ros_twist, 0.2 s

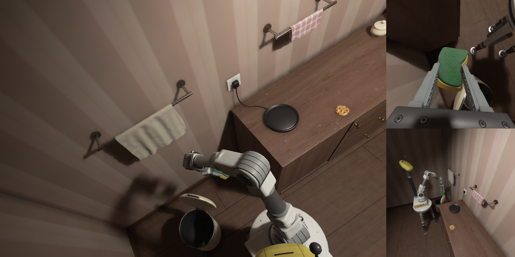R 425 81 864, -5 -39 -92, -89 44 -14, 43. Camera -9 171 1973, 55 -8 -83, -48 -85 -23

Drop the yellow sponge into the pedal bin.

twist: {linear: {x: -0.040, y: 0.286, z: -0.077}, angular: {x: 0.29, y: -0.06, z: -0.21}}
gripper: {position: 0.041}
